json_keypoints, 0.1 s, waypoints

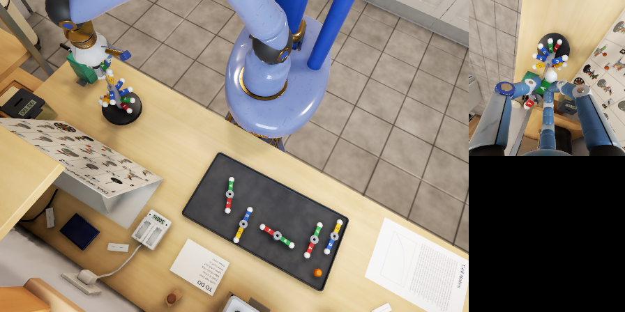R 242 -445 260, -17 -16 -97, 90 -42 -9, 8, tips 0 -18 146, 6 6 143, -5 6 144. Base. Camera 677 28 961, -38 -5 -92, -28 96 6
{"arm": {"points": [263.2, -425.8, 377.1, 229.9, -439.2, 261.8, 254.8, -450.7, 259.2], "thumb": [0.0, -18.4, 146.1], "index": [6.3, 6.3, 143.1], "middle": [-5.1, 6.4, 143.6]}, "base": [0.0, 0.0, 0.000]}

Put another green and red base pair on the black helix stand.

{"arm": {"points": [263.2, -425.6, 335.8, 233.3, -440.6, 220.1, 251.4, -448.9, 218.3], "thumb": [0.0, -4.1, 139.9], "index": [-3.9, -1.9, 135.9], "middle": [6.2, -3.5, 135.3]}, "base": [-0.5, -0.2, 0.000]}
